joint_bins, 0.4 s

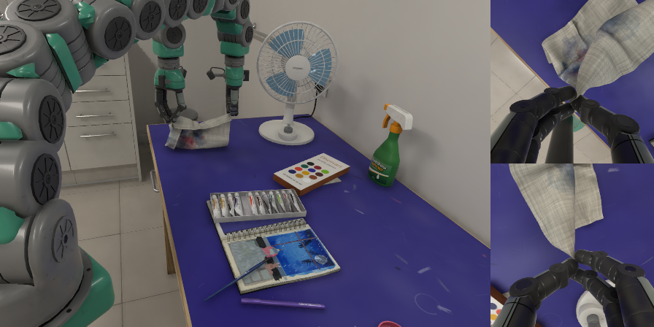R joints -42 21 17 5 -15 30 -34, 762 -10 127, 3 0 -100, 72 70 2, 0, tips 0 -1 144, 12 11 145, -12 2 147. L joints -16 11 3 23 -7 18 120, 592 90 125, 0 0 -100, 23 -97 0, 0, tips 0 7 146, 12 -5 147, -12 -4 148. Camera -11 -615 498, 71 50 -50, 60 -80 7

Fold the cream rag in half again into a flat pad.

134 122 134 143 111 114 130 0 128 128 128 128 128 128 128 128 128 118 131 122 133 139 118 139 0 128 128 128 128 128 128 128 128 128
